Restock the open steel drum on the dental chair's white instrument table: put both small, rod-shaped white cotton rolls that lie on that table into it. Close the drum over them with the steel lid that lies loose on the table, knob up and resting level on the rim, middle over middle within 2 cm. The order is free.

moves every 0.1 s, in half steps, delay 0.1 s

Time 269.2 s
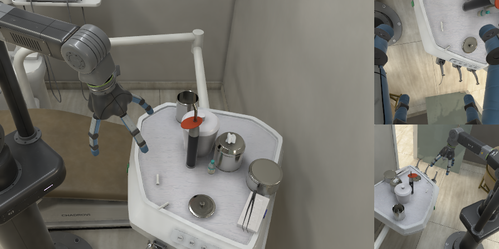C544 R475657404520598509567493426150t500414647i586500647m500586647r414500647e380607436

hold
R505514503498500499500t500506500i494500500m500494500r506500500
R510536510496500495500t500512500i489500500m500489500r511500500
R520572521491498492500t500511500i489500500m500489500r511500500e490504522
R530610530483496486500t500509499i490500499m500490499r510500499e483504522
R539638539481492485500t500506500i489500500m500489500r511500500e487500508
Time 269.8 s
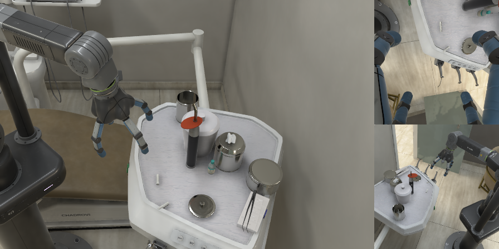C544 R477664405523597506567489427133t500426647i574500647m500574647r426500647e379607437

R544654542485490487500t500505500i489500500m500489500r511500500e505500493
R543652539490490490500t500505500i488500500m500488500r512500500e530504499
R542644538496490495500t500507500i489500500m500489500r511500500e550510505
R538632533498492499500t500508500i489500500m500489500r511500500e561516510
R534612528500494500500t500508500i488500500m500488500r512500500e560518512
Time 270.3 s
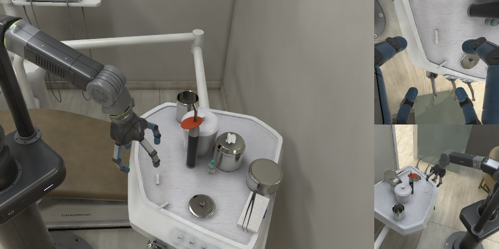C544 R486692413529596500570479432106t500436647i558500647m500558647r442500647e382608438

R529592522t500508500i488500500m500488500r512500500e552516506
R517560514t500509500i488500500m500488500r512500500e534510504
R510534507t500509500i488500500m500488500r512500500
Rt500510500i488500500m500488500r512500500
Rt500512500i487500500m500487500r513500500
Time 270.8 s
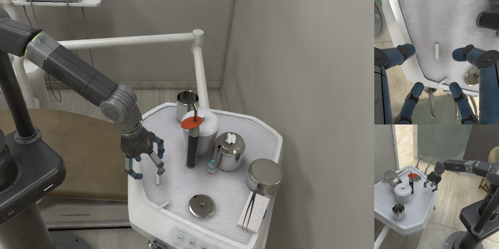C544 R490706416529596501572479434076t500449647i541500647m500541647r459500647e391611440

Rt500512500i487500500m500487500r513500500
Rt500512500i489500500m500489500r511500500
Rt500513500i494500500m500494500r506500500
Rt500513500i496500500m500496500r504500500
Rt500502499i495500498m500495498r505500498
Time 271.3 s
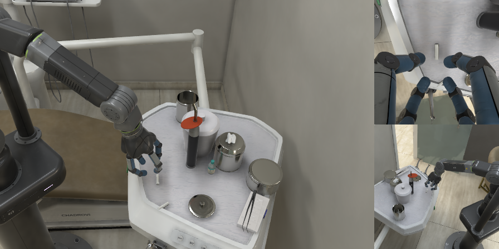C544 R490707416529596501572479434042t500468647i526500647m500526647r474500647e391611440

Rt500508496i484500493m500484493r516500493
R502502504502500501500t500504500i500500499m500500499r500500499
R509514511502500508500t500508498i494500497m500494497r506500497
R517530521499498519500t500511496i488500494m500488494r512500494
R528552534498498538500t500498502i506500503m500506503r494500503
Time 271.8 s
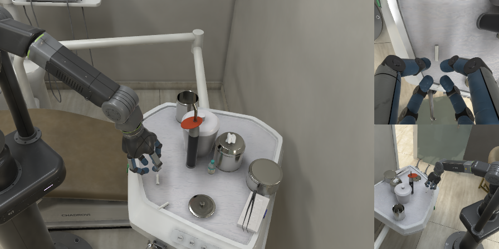C544 R491708417527596501572481434023t500478645i517500643m500517643r483500643e392611441

R533568540497496547500t500496503
R530576535500498543500
R519570525500498532500
R510554514
R504538508
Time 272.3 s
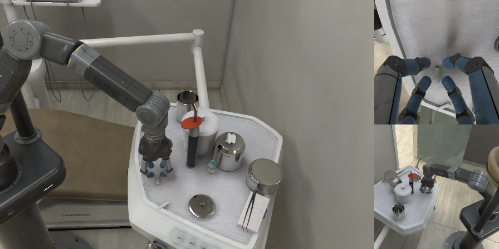C544 R495720423502600500576499435032t500476647i524500647m500524647r476500647e411625451

hold
hold
R500504500
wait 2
R500502500t500504500i496500500m500496500r504500500
Rt500505500i495500500m500495500r505500500
Rt500505500i495500500m500495500r505500500
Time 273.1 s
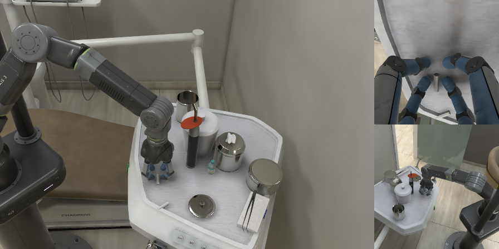C544 R495723424500600500576500435031t500477647i524500647m500524647r476500647e415628452

Rt500505500i494500500m500495500r505500500
Rt500505500i495500500m500495500r505500500
Rt500505500i494500500m500495500r505500500
Rt500505500i494500500m500495500r505500500
Rt500505500i494500500m500495500r505500500
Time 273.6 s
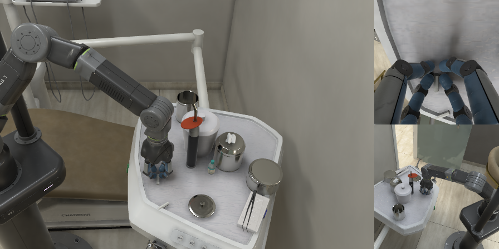C544 R495723424500600500576500435016t500484647i516500647m500517647r483500647e415628452

Rt500505500i494500500m500500499r500501500
Rt500505500i494500500
Rt500506499i494500499m499501499
Rt500502499i497500498m499496499r504501499
Rt500502498i496499497r506500498
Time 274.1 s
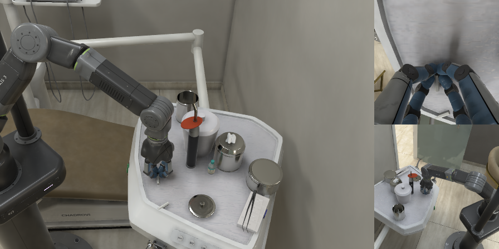C544 R496723424500600501576500435008t500492647i509501648m501515646r485500647e414628452

Rt500502498i496499497m500494498r506500498e499496494
Re500490483
Re498482472
Rm499496499e497478462
Re497478459
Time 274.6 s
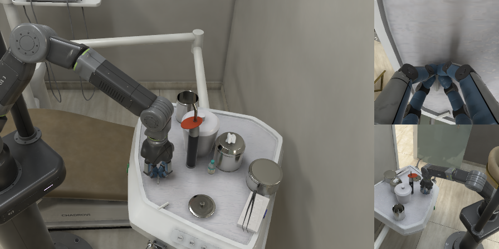C544 R495723424500600500576500435005t500492646i509501646m501513646r487499646e414627450

R499500502e497478459
R494488505e490482476
R489474512500502500500e479480488
R485446536503516492500
R485422565508534481500
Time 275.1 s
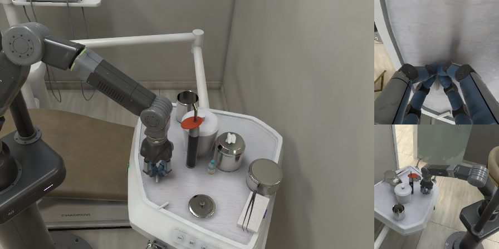C544 R495722425500600500576500435005t500492646i509501646m501513647r487499646e413623444

R492412594514554469500
R500416614522572461500e392446492
R511426629531586458500e402452484
R518432636541594458500e415462479
R527434645550598466500e437476486
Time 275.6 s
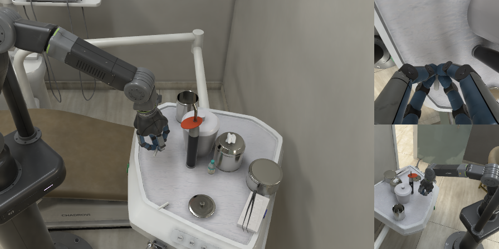C544 R494707442521598506548495412005t500492646i509501646m501513647r487499646e396613443

R531434650557598476500e462486491
R533434653559588487500e486496500
R533436653555574494500e501502506
R530444634543552498500e512506508
R524456606527530499500e518508510
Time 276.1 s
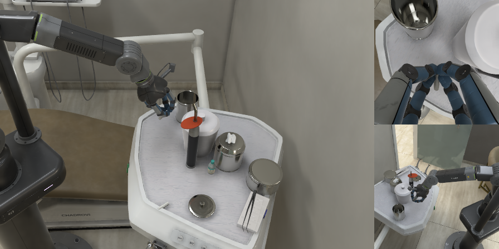C544 R501694471543588518490525404005t500492646i509501646m501513647r487499646e388610442

R516470569514514500500e515506506
hold
R503492517
hold
hold
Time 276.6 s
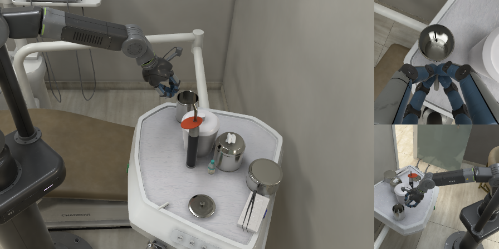C544 R504688485546586522477536410005t500492646i509501646m501513647r487499646e391612443

hold
R522500510499488502500
R546502522498472503500
R574512536497452505500
R589524544497438505500
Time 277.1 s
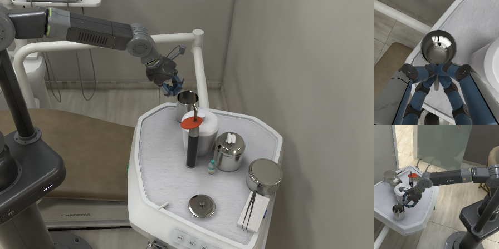C544 R508688488543586525484535408005t500492646i509501646m501513647r487499646e394613445

R579544540498444503500e602578550
R559560531502458501500e575572549
R535560519e544552542
R518552510e521536534
R507534505
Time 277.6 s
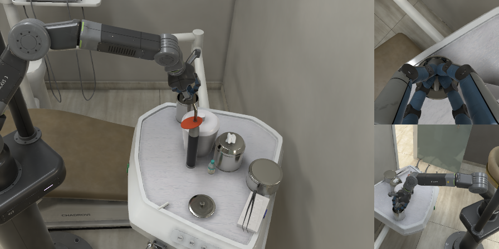C544 R520697494532588536511534407005t500492646i509501646m501513647r487499646e411626454

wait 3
R500500500
hold
hold
Rt500499500i499499499m499498499r501501499
Rt500494500i505499500m499502499r497501500
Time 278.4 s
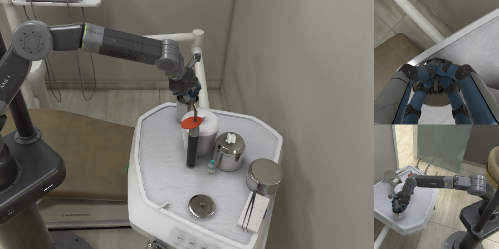C544 R520700495532587537512535407005t500492646i509501646m501513647r487499646e411628456

Rt500491500i509499500m499505500r495501500
Rt500492500m498505500r495501500
Rr496501500
hold
Rr499500500
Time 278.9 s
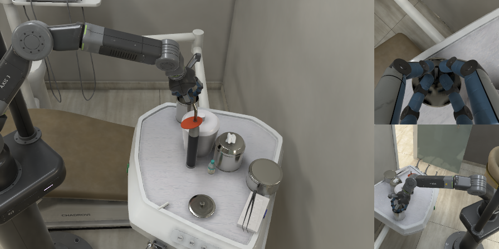C544 R520700495532587536512535407019t500483646i517500646m500518647r482500646e411628456

hold
hold
Re505496486
Re506492480
R499490497m501500500
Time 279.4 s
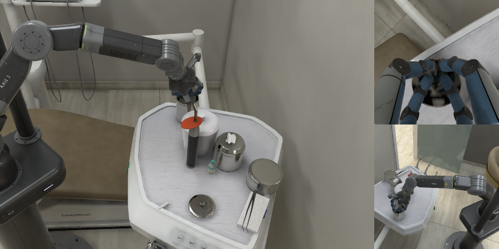C544 R520700495532587536512535407020t500482646i518500647m500518647r482500646e412628456

R495470494
R481452478497500501500e475480498
R461444451e451466498
R439454419492500502500e433448478
R419470391486502503500e423430445
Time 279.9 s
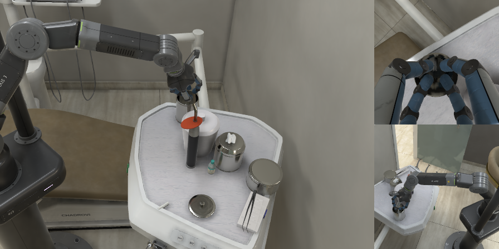C544 R518694492532588536511534407020t500482646i518500647m500518647r482500646e409625454

R409492375479504503500e419428428
R406508365473504504500e419438435
R413520358469504503500e423454453
R425526352469504503500e437468469
R441530346469506503500e453480480
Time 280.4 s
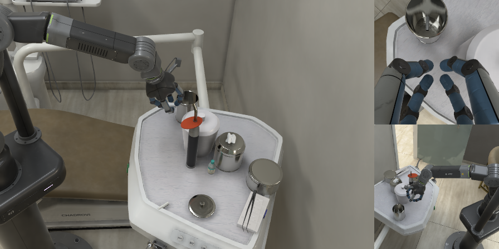C544 R502692468532592523509522403020t500482646i518500647m500518647r482500646e393612443

R458532338473506504500e472488488
R475534335476504503500e492496494
R489534332481504504500e512504501
R496536332484502501500e529510503
R501536331486502503500e544516510
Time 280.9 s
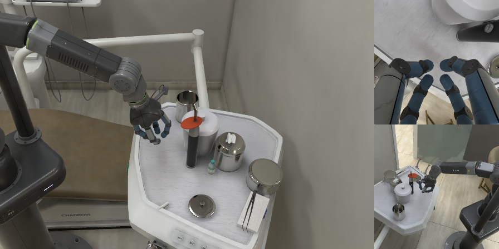C544 R494698436531595506506505400020t500482646i518500647m500518647r482500646e388610440

R503536333489502502500e559526521
R503534335489502502500e566528513
R505530351489502502500e563526500
R503524379
R501518416493502500500
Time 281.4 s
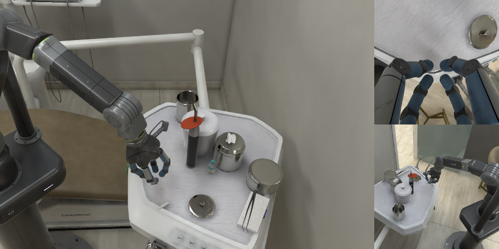C544 R495705404530595499505497400020t500482646i518500647m500518647r482500646e398614442

R501510452
R500506478
hold
R499502497500500500500
R500500500
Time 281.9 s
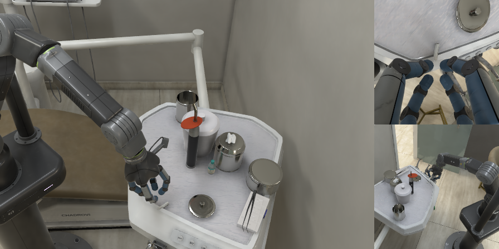C544 R495707393530595496504494400020t500482646i518500647m500518647r482500646e403615440

hold
R508504503501500503500t500496500i504500500m500504500r496500500
R520514506502500511500
R539530514503500524500
R557548519506500541500
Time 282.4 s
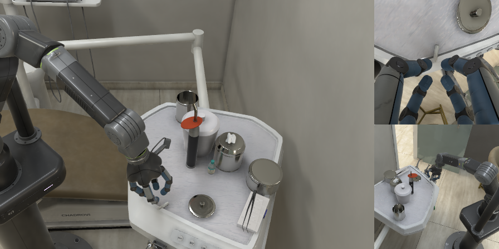C544 R496708394527596496504495400026t500479646i521500646m500521647r479500646e405616441

R562562523508502549500
R552570519508502542500e621610500
R534566514505502528500e585588503
R519554508503500514500
R508536503
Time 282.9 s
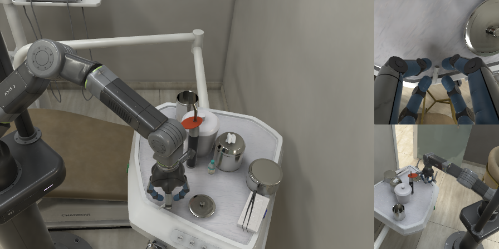C544 R505720397502600500504499400028t500478646i522500647m500522647r478500646e427634442

R502520501
hold
hold
hold
Rt500505500i495500500m500495500r504500500
hold
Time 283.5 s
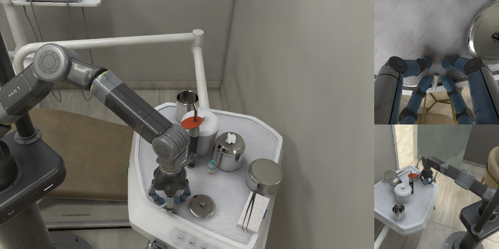C544 R506723398500600500504500400028t500478646i522500647m500522647r478500646e429638443

Rt500505500i495500500r504500500
Rt500505500i495500500m500495500r505500500
Rt500505500i495500500m500495500
Rt500505500i495500500m500495500r505500500
Rt500505500i495500500m500497500r505500500
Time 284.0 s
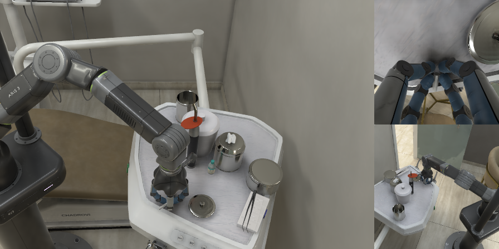C544 R506723398501600500504500400014t500486647i515500647m500515647r483500647e429638443

Rt500505500i495500500m499500500r500501500
R502502501t500505500i494500500
Rt500505500i494500500
Rt500502499i497499499m499498499r502500499
Rt500502498i496499497m500495498r505500498e498488482
